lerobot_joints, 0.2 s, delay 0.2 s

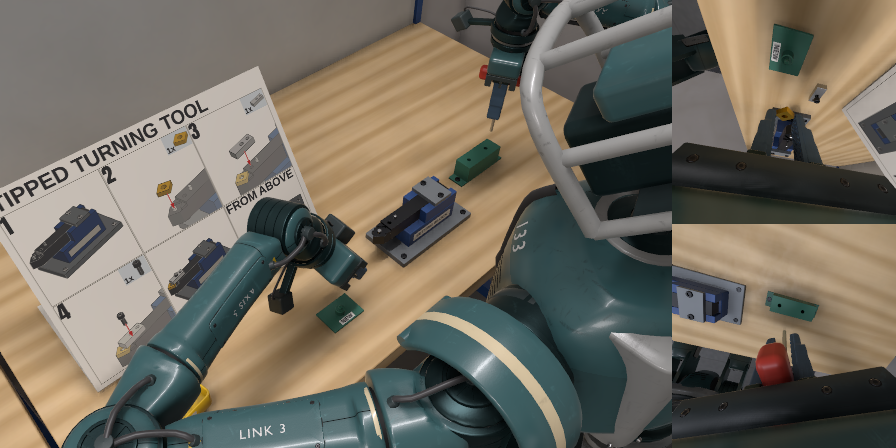R joints 100 64 -79 119 -76 105 -151, 373 -271 160, 0 0 -100, 47 -88 0, 17. L joints 88 61 -87 131 -77 59 -23, 336 96 83, 0 -57 -82, 100 -1 0, 22. Torso joints 327. Base. Camera -57 495 785, 49 -46 -74, -68 -73 1
{"right_j1.pos": 100.4, "right_j2.pos": 64.4, "right_j3.pos": -79.1, "right_j4.pos": 118.5, "right_j5.pos": -75.9, "right_j6.pos": 105.5, "right_j7.pos": -151.3, "right_grip.pos": 15, "left_j1.pos": 87.9, "left_j2.pos": 60.9, "left_j3.pos": -87.3, "left_j4.pos": 131.4, "left_j5.pos": -77.1, "left_j6.pos": 58.9, "left_j7.pos": -23.3, "left_grip.pos": 20, "t1.pos": 327.2, "forward.pos": 0.0, "left.pos": 0.0, "turn_left.pos": 0.0}

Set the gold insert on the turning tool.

{"right_j1.pos": 100.4, "right_j2.pos": 64.4, "right_j3.pos": -79.1, "right_j4.pos": 118.6, "right_j5.pos": -75.9, "right_j6.pos": 105.5, "right_j7.pos": -151.3, "right_grip.pos": 0, "left_j1.pos": 90.9, "left_j2.pos": 45.6, "left_j3.pos": -88.5, "left_j4.pos": 124.1, "left_j5.pos": -80.3, "left_j6.pos": 57.4, "left_j7.pos": -14.0, "left_grip.pos": 0, "t1.pos": 327.6, "forward.pos": 0.0, "left.pos": 0.0, "turn_left.pos": 0.0}
